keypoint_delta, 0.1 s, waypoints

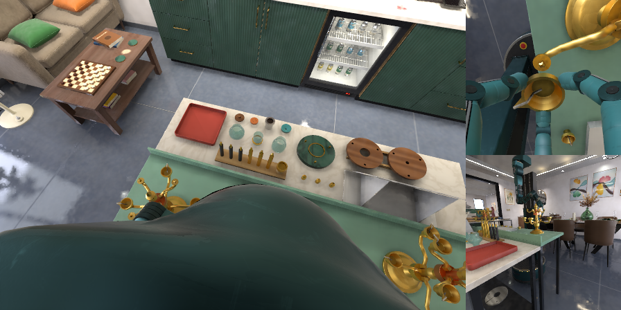R -268 771 54, 1 100 0, 82 0 58, 40, tips 0 -28 152, 24 14 152, -25 14 152. Base. Camera 1719, 0 89 46, 100 0 0

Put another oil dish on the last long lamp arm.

R501502500510500508486500492t500511496i483492493m517491493 B500500500
